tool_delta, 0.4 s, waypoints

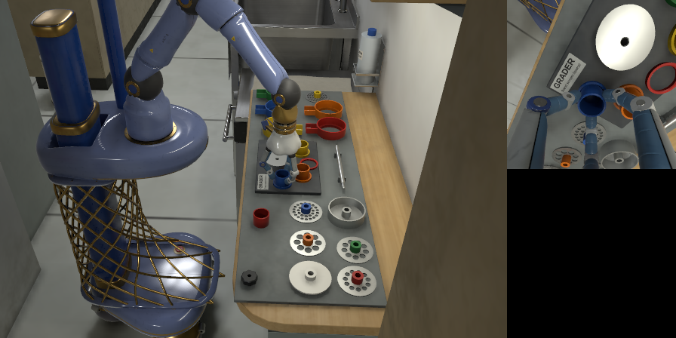R 83 829 1076, 0 100 0, 100 0 4, 36, tips 0 -26 146, 23 13 146, -22 12 146. Base. Camera 1742, 0 60 80, 100 0 0

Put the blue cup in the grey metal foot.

R500500500500500500504t500497500i502502500m498502500 B500500500
